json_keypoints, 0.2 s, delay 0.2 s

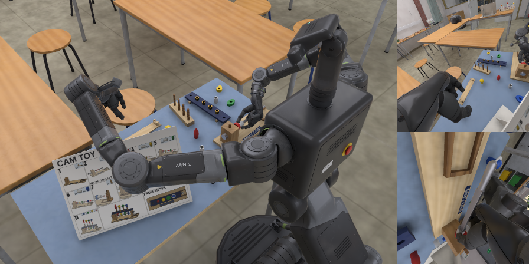R 373 -122 810, 15 93 -34, -86 -5 -51, 6, tips 14 33 124, 15 63 125, 6 45 62, -10 43 56, -22 42 51. L 537 330 1050, -22 -26 -94, -77 64 0, 23, tips 15 -21 124, 15 -73 125, 6 -43 74, -10 -40 66, -22 -39 60. Base. Camera -320 740 1878, 52 -46 -72, -67 -74 0
{"right": {"points": [355.4, -234.0, 850.7, 384.4, -121.8, 817.0, 361.5, -123.0, 803.6], "thumb": [14.2, 32.6, 124.0], "index": [15.3, 63.0, 125.0], "middle": [6.2, 45.1, 62.2], "ring": [-10.5, 43.4, 55.6], "little": [-22.1, 41.9, 50.8]}, "left": {"points": [563.3, 361.1, 1163.2, 520.5, 343.6, 1050.4, 553.4, 316.0, 1050.4], "thumb": [14.6, -20.6, 124.0], "index": [14.8, -73.4, 125.3], "middle": [6.5, -43.5, 73.7], "ring": [-9.8, -39.8, 66.1], "little": [-21.6, -39.0, 59.9]}, "base": [0.0, 0.0, 0.000]}

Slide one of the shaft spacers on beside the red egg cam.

{"right": {"points": [355.0, -231.0, 850.8, 384.0, -118.6, 817.6, 361.5, -119.8, 804.3], "thumb": [14.3, 31.4, 124.0], "index": [15.3, 64.0, 125.0], "ring": [-10.2, 42.8, 55.8], "little": [-21.7, 41.8, 50.8]}, "left": {"points": [563.3, 361.0, 1163.3, 520.5, 343.5, 1050.6, 553.4, 315.9, 1050.5], "index": [14.8, -73.3, 125.3], "middle": [6.4, -43.8, 73.2], "little": [-21.3, -39.0, 59.5]}, "base": [-0.1, 0.1, 0.000]}
